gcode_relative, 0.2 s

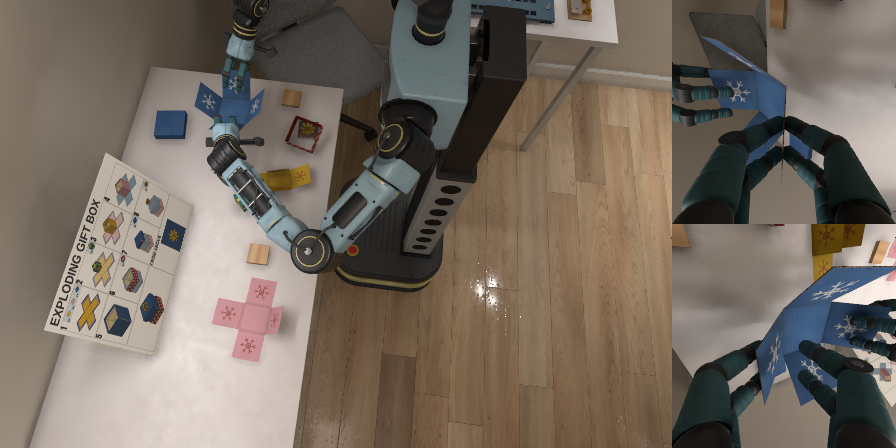R 523 -62 988, 24 45 -86, -4 89 45, 32, tips 19 -25 131, 19 23 131, -19 23 131, -19 -24 131. L 518 79 975, 28 -72 -63, -5 65 -76, 0, tips 19 6 131, 19 -5 131, -19 -7 130, -19 4 131. Base. Camera 165 760 2118, 3 -37 -93, -99 -13 2

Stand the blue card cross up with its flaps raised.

T1 G91 G1 X0.4 Y0.3 Z0.5 A0.0 B0.0 C0.0 S35.3
T1 M100 (middle) 0.0 -1.2 0.3
T1 M100 (ring) 0.0 0.9 0.1
